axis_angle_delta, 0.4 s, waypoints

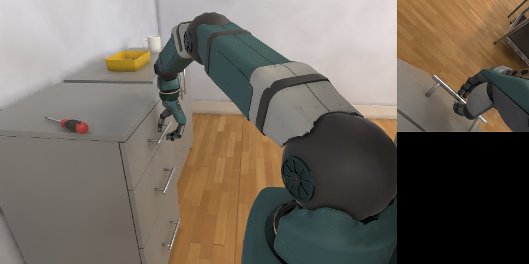R 441 -580 49, 60 0 -80, -80 0 -60, 21, tips 16 31 123, 21 65 125, 4 69 124. Camera 160 277 492, 16 -88 -45, -99 -16 -4

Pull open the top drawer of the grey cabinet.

position: 0.6 0.0 -0.7; rotation: -0.77 -0.52 -0.36 0.2; gripper: 2.3; thumb: 0.0 -0.5 0.1; index: 0.0 0.2 0.1; middle: 0.0 -0.2 0.1
